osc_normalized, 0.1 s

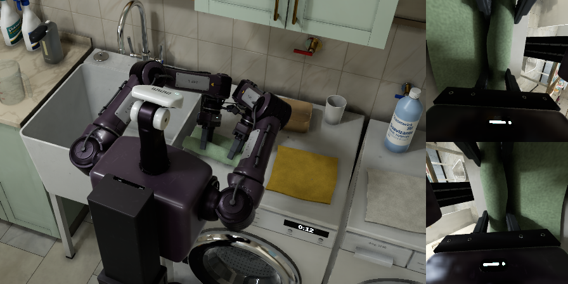R 456 -72 36, -65 17 -74, 74 -4 -67, 37. L 460 36 35, -62 -10 -77, -78 4 62, 34. Base. Camera -737 -508 1361, 65 28 -70, 41 -91 1

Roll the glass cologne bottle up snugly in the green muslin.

[0.000, 0.000, 0.000, 0.000, 0.000, 0.000, 0.47, 0.003, 0.002, 0.004, 0.001, 0.003, 0.011, 0.09, 0.000, 0.000, 0.000]
